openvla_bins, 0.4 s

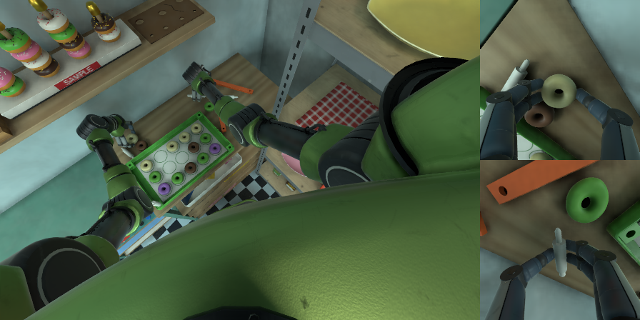R -217 -327 967, -20 31 93, -4 95 -32, 10, tips 0 -14 144, 12 13 146, -12 14 146. L -520 -106 909, -1 33 94, 5 -94 33, 46, tips 0 31 145, 12 -32 146, -12 -32 146. Base. Camera 848, 0 -33 -94

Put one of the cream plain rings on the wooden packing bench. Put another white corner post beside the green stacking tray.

128 131 136 128 128 129 0 128 128 128 128 128 128 128 128 128 128 129 130 128 128 128 62 128 128 128 128 128 128 128 128 128 128 128 128
